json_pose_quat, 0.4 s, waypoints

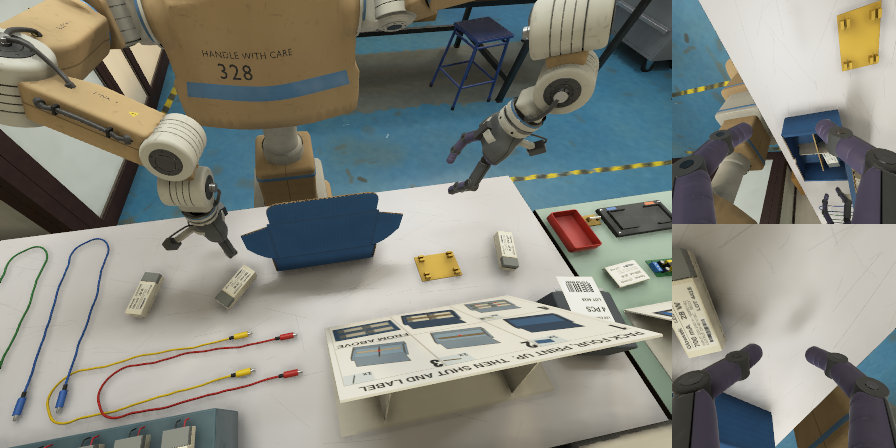R 360 -154 62, -14 -9 -99, -79 -59 16, 38, tips 0 -28 146, 0 27 147. L 356 353 211, -21 -26 -94, 95 -27 -14, 57, tips 0 37 146, 0 -37 147. Base. Camera 738 47 659, -55 9 -83, 15 99 1
{"right": {"position": [0.360, -0.154, 0.062], "rotation": [0.069, 0.892, -0.445, -0.041], "gripper": 0.038, "thumb": [0.000, -0.028, 0.146], "index": [0.000, 0.027, 0.147]}, "left": {"position": [0.356, 0.353, 0.211], "rotation": [0.037, 0.778, 0.604, -0.166], "gripper": 0.057, "thumb": [0.000, 0.037, 0.146], "index": [0.000, -0.037, 0.147]}, "base": [0.000, 0.000, 0.000]}

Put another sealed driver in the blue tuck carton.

{"right": {"position": [0.429, -0.108, 0.073], "rotation": [-0.035, 0.930, -0.347, -0.114], "index": [0.000, 0.027, 0.146]}, "left": {"position": [0.377, 0.375, 0.197], "rotation": [0.070, 0.603, 0.786, -0.122], "gripper": 0.058}}
